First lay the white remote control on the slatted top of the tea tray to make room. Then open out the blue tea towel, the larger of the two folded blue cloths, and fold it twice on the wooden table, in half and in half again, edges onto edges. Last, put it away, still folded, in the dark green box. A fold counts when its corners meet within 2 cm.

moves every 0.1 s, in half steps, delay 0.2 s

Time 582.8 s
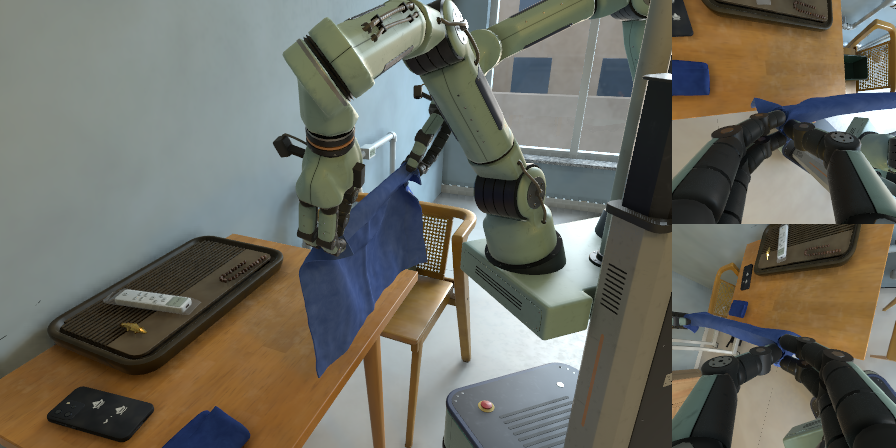C524 R538581501446577465522553582000t500486676i515503678m485505677e660501539 L496582418497591542546463581000t500511677i515493678m485493678e539514467

R487608510502502502500 L489606506
R472604516505504503500 L472600514497500505500
R455598524509506507500 L455592522495500507500
R444588532511510509500 L442582530495500509500
R435580537511510509500 L434576533497498508500
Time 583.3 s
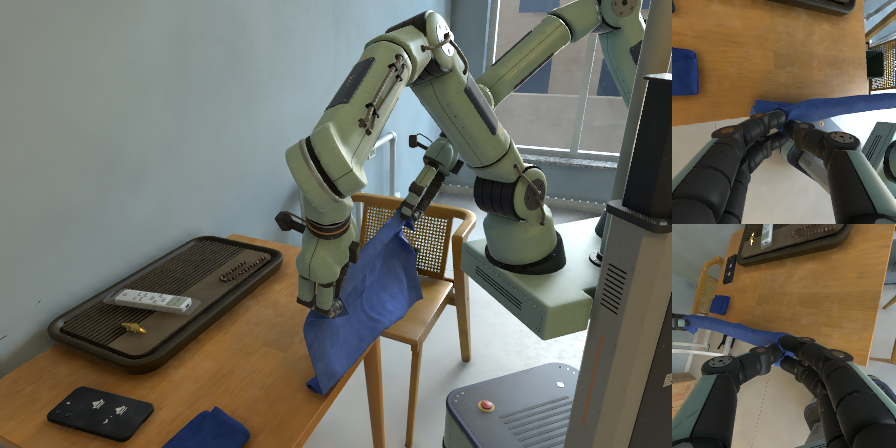C524 R533611504444577468522551583000t500486676i515503678m485505677e644509544 L491611420496591542546465581000t500511677i515493678m485493678e532519466

R429578538511510509500 L430572536497498508500
R425574541513510508500 L427568538495498509500
R425566539514510510500 L425560539495498509500
R425554539511508509500 L426550536495498509500
R425546541509508507500 L428542536497498508500
